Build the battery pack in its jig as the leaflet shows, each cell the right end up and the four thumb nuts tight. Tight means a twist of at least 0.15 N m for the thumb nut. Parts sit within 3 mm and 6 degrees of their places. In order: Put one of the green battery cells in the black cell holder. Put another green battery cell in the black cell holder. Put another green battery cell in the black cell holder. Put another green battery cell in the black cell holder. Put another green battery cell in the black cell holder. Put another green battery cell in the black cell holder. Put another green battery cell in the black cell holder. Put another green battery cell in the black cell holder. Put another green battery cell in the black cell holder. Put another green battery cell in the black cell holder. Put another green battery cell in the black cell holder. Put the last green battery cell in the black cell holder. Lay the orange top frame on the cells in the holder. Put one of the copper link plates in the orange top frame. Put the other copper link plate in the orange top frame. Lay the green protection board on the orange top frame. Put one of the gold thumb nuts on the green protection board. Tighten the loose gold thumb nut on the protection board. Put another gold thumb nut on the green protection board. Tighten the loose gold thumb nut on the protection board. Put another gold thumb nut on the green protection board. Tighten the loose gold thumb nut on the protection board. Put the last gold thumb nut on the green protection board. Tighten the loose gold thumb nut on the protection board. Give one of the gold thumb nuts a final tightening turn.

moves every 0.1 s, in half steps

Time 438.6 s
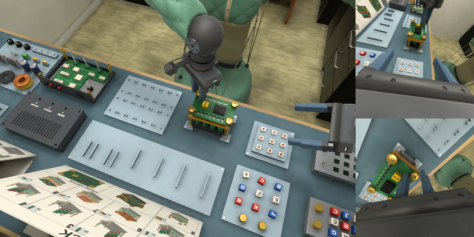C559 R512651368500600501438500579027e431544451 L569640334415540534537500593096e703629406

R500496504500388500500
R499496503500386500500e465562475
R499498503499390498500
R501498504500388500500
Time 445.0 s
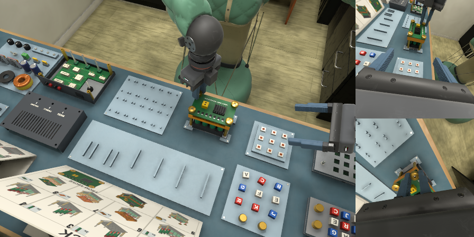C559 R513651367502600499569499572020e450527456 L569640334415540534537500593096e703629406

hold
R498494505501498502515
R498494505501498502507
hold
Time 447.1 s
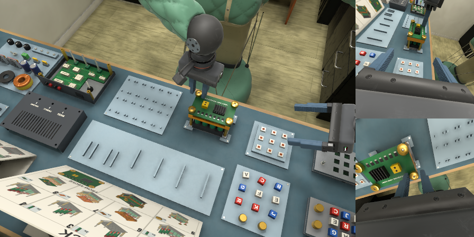C559 R512651368500600500407500538027e423553449 L569640334415540534537500593096e703629406

R499498503500390500500e477558479
R499498503500388500500
R501498502500386500500e484552480
R501498502500386500500
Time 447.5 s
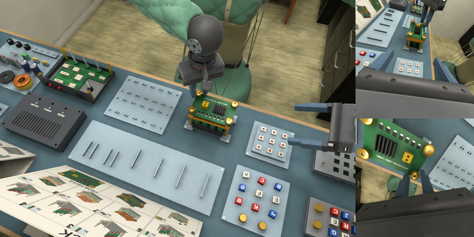C559 R512651368499600501408500460027e418563446 L569640334415540534537500593096e703629406

R499496503497386499500
R498498505499386498500e486550484
R498498505500386500500
R501496502498388501500
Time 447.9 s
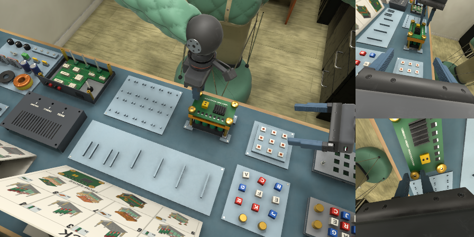C559 R511651368500600500467499405027e414572445 L569640334415540534537500593096e703629406

R501498502500390500500e496546482
R498498501500388500500
R499496503500388500500
R499496503500386500500e497540486
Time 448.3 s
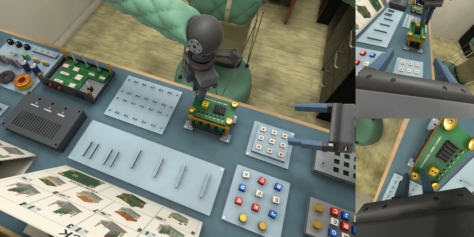C559 R512651367500600499546499411027e411580443 L569640334415540534537500593096e703629406

R499498503500388500500
R499498503498386501500
R499498503498388501500e501536487
R501496502500388500500
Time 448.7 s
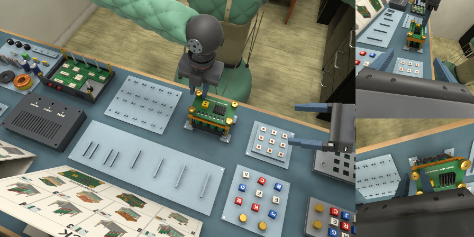C559 R512651367501600499596499473027e410586442 L569640334415540534537500593096e704629406

R501498504500390500500e503532486
R499498503500386500500
R497498503498392501500
R499500503500432500500
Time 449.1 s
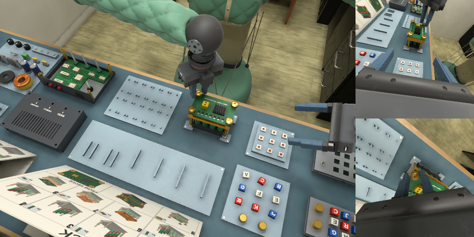C559 R512651367501600500587499549027e409592441 L569640334415540534537500593096e704629406

R499496503500474500500
R499496503
hold
R499498503500500500473
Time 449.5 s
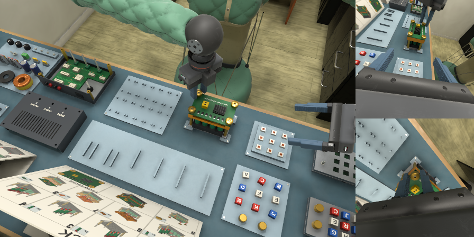C559 R512651367501600500581499559027e409593441 L569640334415540534537500593096e704629406

hold
hold
hold
R498498501498508501500e509498495
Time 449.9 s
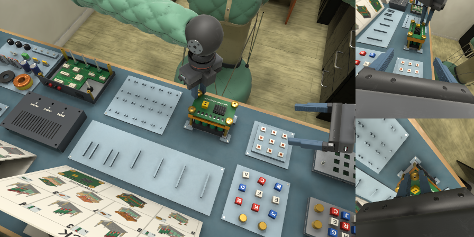C559 R512651367501600500581499559020e409593441 L569640334415540534537500593096e704629406

R498498501500546500500
R498498501500586500500
R498498501500610500500e511480496
R498498501500616500500
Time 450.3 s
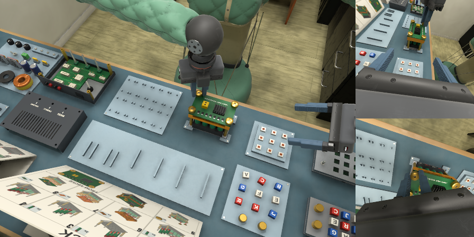C559 R512651367501600500600499502020e409589442 L569640334415540534537500593096e703629406

R498498501500616500500
R497496503500614500500e514476497
R497496503500614500500
R497496503500614500500
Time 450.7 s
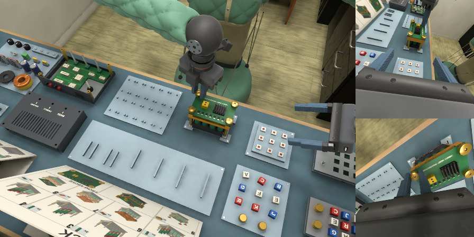C559 R512651367501600499570499429020e410583443 L569640334415540534537500593096e703629406

R499496503501614502500e518472497
R499496503501614502500
R499496503500616500500
R499496503500614500500e518470497
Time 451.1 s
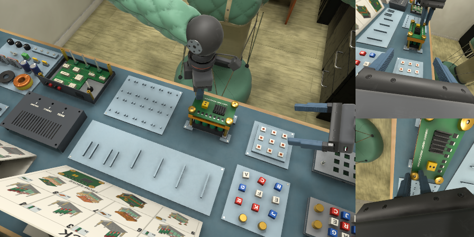C559 R512651367500600499496499400020e412577444 L569640334415540534537500593096e703629406

R497496503500612500500
R499496503500612500500
R499496503500612500500e525468499
R500496504500614500500
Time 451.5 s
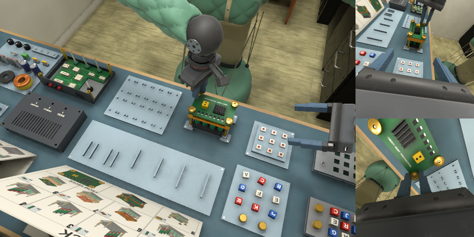C559 R512651368500600500424500435020e415568446 L569640334415540534537500593096e703629406

R500496504500612500500
R500496504502610499500e531464497
R500496504502612499500
R500496504500612500500
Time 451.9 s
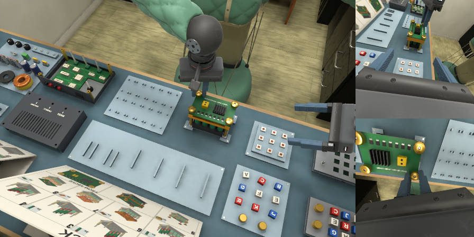C559 R512651368500600500401500511020e420559448 L569640334415540534537500593096e703629406

R500496504501612502500e538460499
R497496503502612499500
R498496505502612499500e544458498
R498496505502612499500
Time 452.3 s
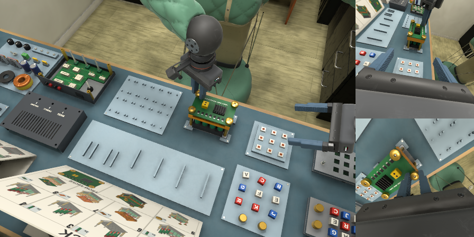C559 R513651368501600500439501579020e427549450 L569640334415540534537500593096e704629406

R500496504501612502500
R499496503501612502500
R499496503503612501500
R499496503502614499500e569454502
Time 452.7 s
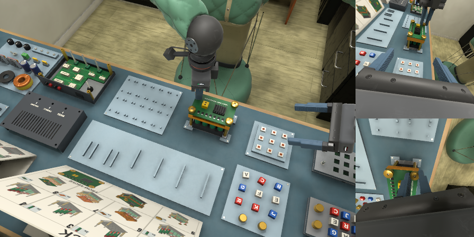C559 R513651367502600500516499599020e436538453 L569640334415540534537500593096e703629406

R499496503500614500500
R499496503501604502500
R497496503501566502500e556476496
R497494503500526500500
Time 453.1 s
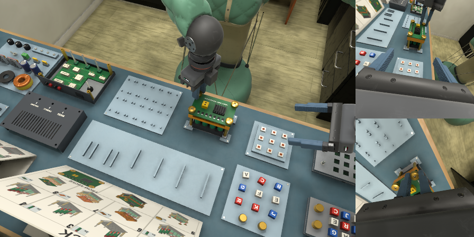C559 R513651367501600500569499573020e450528456 L569640334415540534537500593096e703629406

hold
hold
R499494503500500500514
R499494503500500500507
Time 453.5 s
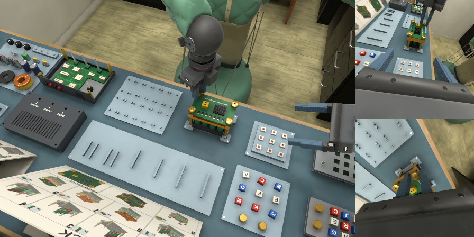C559 R512651367501600500570499572033e451527456 L569640334415540534537500593096e703629406

hold
R499498503
hold
hold
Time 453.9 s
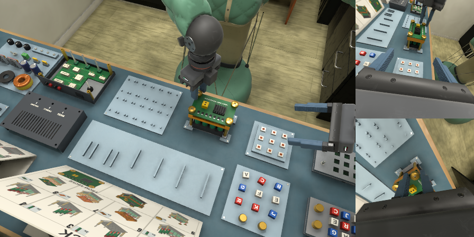C559 R512651367501600500570499572027e451527456 L569640334415540534537500593096e703629406

hold
R500496504498456501500
R500496504498412501500
R497498503500392500500
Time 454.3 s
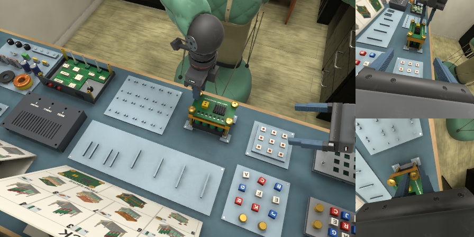C559 R513651367501600500537500593027e445530455 L569640334415540534537500593096e703629406

R496500501500392500500
R499498503500390500500
R501496504500392500500
R501496504500390500500
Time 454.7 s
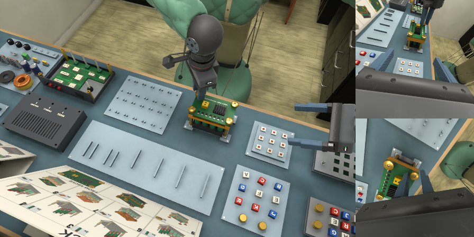C559 R513651368501600501460499591027e432542452 L569640334415540534537500593096e703629406

R499498503498390501500e463562475
R499498503498390501500
R499498503500390500500
R499498503500392500500e474560476
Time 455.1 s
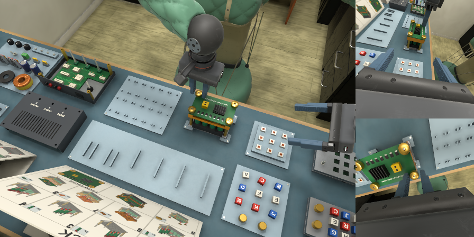C559 R512651368500600501407499536027e424553449 L569640334415540534537500593096e703629406

R499498503500394500500
R501498502499392498500e480554480
R501498502499392498500
R499496503500392500500
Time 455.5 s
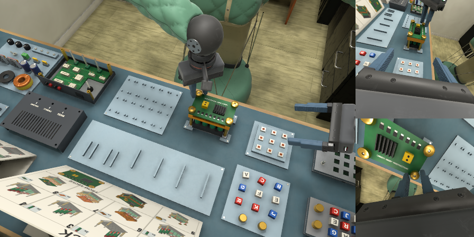C559 R512651368500600500409500459027e418562447 L569640334415540534537500593096e703629406

R499496503498392501500e487550481
R500498504500392500500
R500498504500390500500e491546482
R499500503500390500500
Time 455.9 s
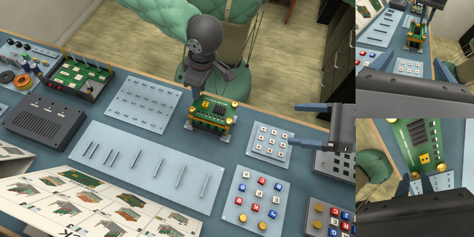C559 R511651368499600500464500407027e414571445 L569640334415540534537500593096e704629406

R499498503498390501500
R499498503500392500500e494544485
R499496503500392500500
R498496501500390500500e499538485
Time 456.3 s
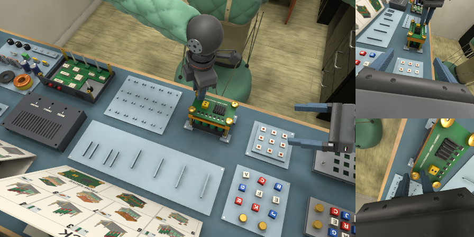C559 R511651367500600499541499409027e412578444 L569640334415540534537500593096e703629406

R499498503500390500500
R499498503500392500500
R499498503500392500500e500538487
R499498503500390500500
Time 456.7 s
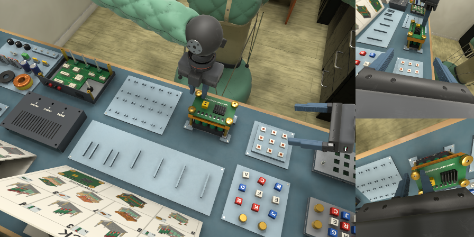C559 R512651367500600499593499463027e410585443 L569640334415540534537500593096e704629406

R501496504500400500500e502530489
R501498504500434500500
R499496503498474501500
hold
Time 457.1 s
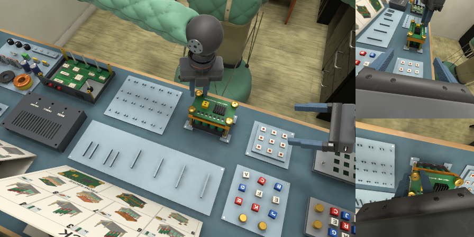C559 R512651367500600499600500503027e409588442 L569640334415540534537500593096e704629406

R499496503
hold
R501498502
R500498500500500500473
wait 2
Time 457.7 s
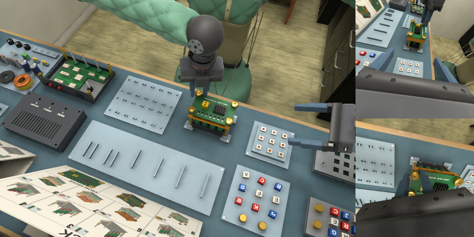C559 R512651367500600499600500502020e410588442 L569640334415540534537500593096e703629406

hold
R500498504499508498500
R499498503499546498500
R499498503500588500500e513486495
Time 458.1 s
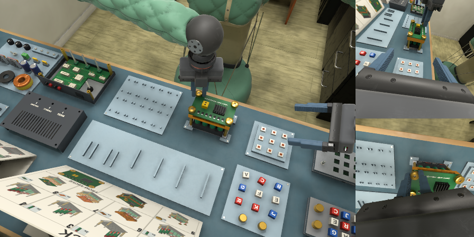C559 R512651367501600499600499490020e409588442 L569640334415540534537500593096e704629406

R499498503502612499500
R499498503502614499500e516476496
R499496503500614500500
R501496502500616500500
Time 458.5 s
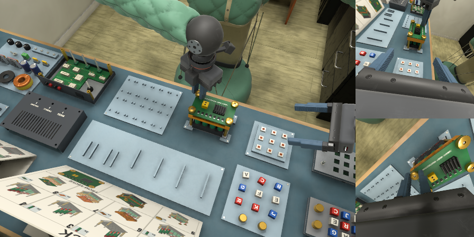C559 R512651367500600499562499421020e411581443 L569640334415540534537500593096e703629406

R501496502500616500500e518474496
R501496502500616500500
R501496502500616500500e520468497
R501496502500614500500
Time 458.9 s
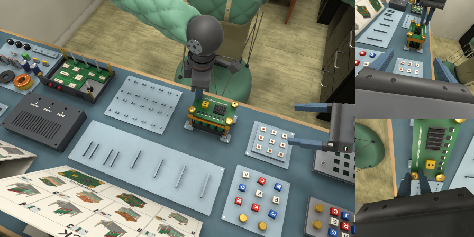C559 R512651367500600500484500401020e413574444 L569640334415540534537500593096e703629406

R501496502500618500500
R501496502500616500500e523468500
R501496502500614500500
R501496502500610500500
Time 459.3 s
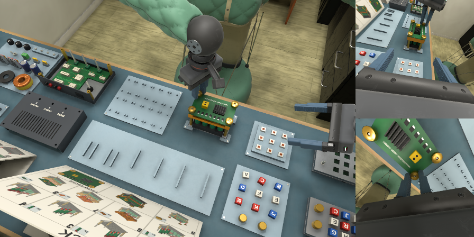C559 R512651368500600501416500446020e417566446 L569640334415540534537500593096e703629406

R501496502500568500500
R501496502498530501500
Re510500492
hold
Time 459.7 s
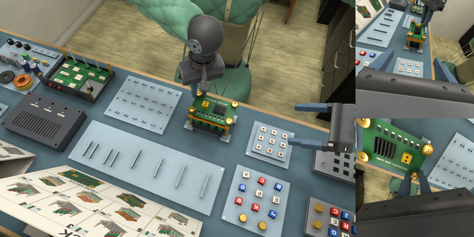C559 R512651368499600500403499474020e419562447 L569640334415540534537500593096e703629406

hold
R499496503499536498500
R499496503499566498500
R499496503500552500500
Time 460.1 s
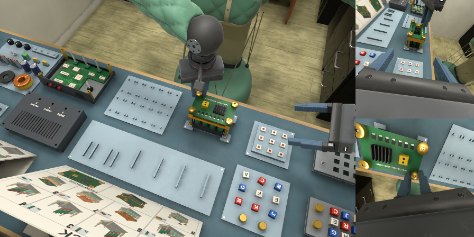C559 R512651368500600500400500497020e420560447 L569640334415540534537500593096e704629406

R499496503500522500500
hold
R499496503500502500500
hold
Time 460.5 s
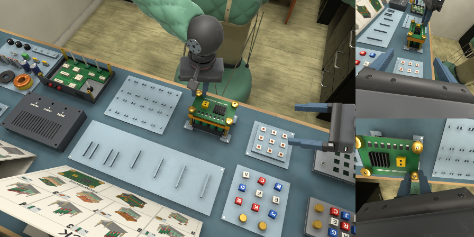C559 R512651368500600501400500506020e420559448 L569640334415540534537500593096e703629406

R499496503500508500500e513500489
R501496502500538500500
R501496502500564500500
R499496503500552500500
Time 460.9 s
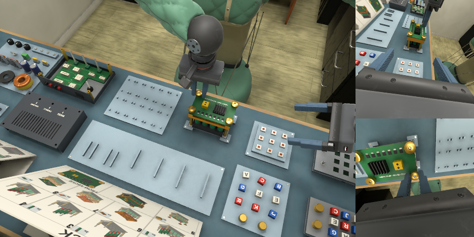C559 R512651368500600501406500534020e422556448 L569640334415540534537500593096e703629406

R499496503500524500500
hold
hold
R499496503500538500500
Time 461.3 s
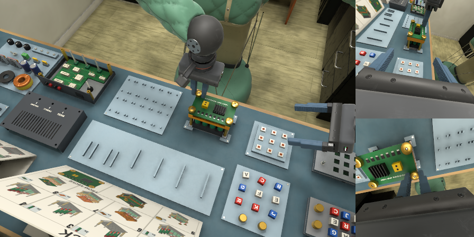C559 R512651368500600501408500540020e423555448 L569640334415540534537500593096e703629406

R501496502500568500500e530478495
R501496502500556500500
hold
hold
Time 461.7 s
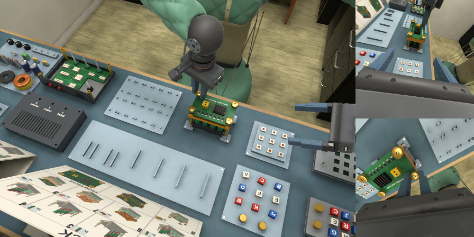C559 R513651368500600501425500566020e426550449 L569640334415540534537500593096e703629406

R498496501
R498496501500506500500
R498496501500538500500
R499496503500566500500
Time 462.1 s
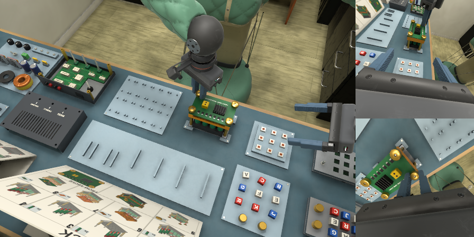C559 R513651368501600501437500578020e427549450 L569640334415540534537500593096e703629406

R498496501498554501500
hold
hold
hold
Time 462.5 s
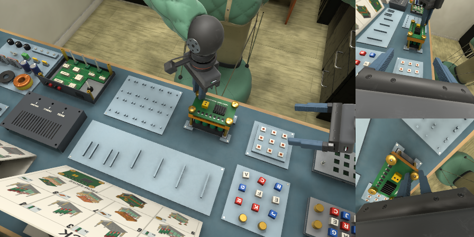C559 R513651368501600501451500587020e429546450 L569640334415540534537500593096e703629406

R498496501500538500500
R498496501500568500500e537474497
R501496502498554501500
R501494502498522501500
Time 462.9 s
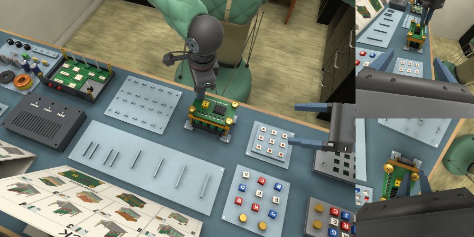C559 R513651368500600500481500598021e434541452 L569640334415540534537500593096e703629406

hold
hold
R501494502499500498514
R501494502499500498507
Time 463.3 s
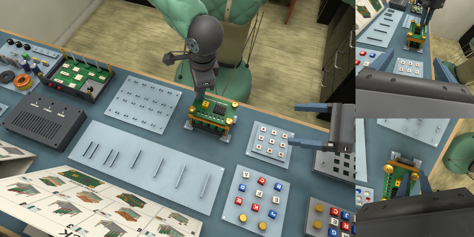C559 R513651367501600501482500598033e434541452 L569640334415540534537500593096e703629406

hold
R499498503
hold
hold
hold
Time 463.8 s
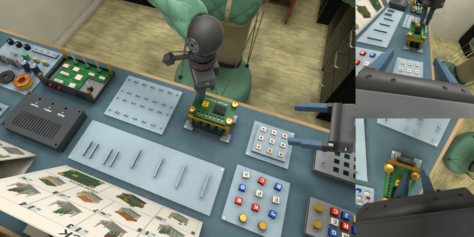C559 R513651367501600500482500598028e434541452 L569640334415540534537500593096e703629406

R499490503500468500500
R499484503500434500500
R498480501500410500500
R497480499498400501500
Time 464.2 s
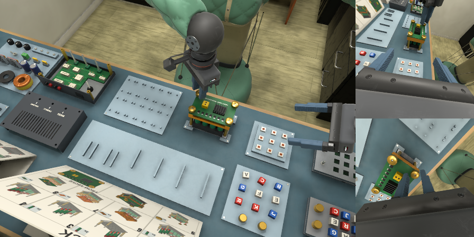C559 R513649368501600501446500584028e429546451 L569640334415540534537500593096e703629406

R495482491498392501500
R490486485500390500500e475560473
R488492473500388500500
R485496465500388500500
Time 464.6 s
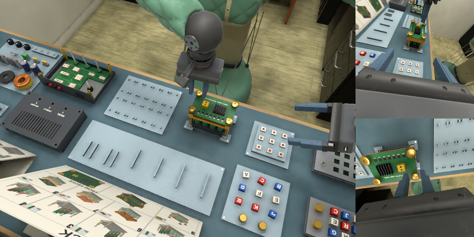C559 R511646364500600501402500520028e422556448 L569640334415540534537500593096e703629406

R482500462498394501500e490566467
R479500461498394501500
R484500470500402500500
R489504483500412500500e498548477
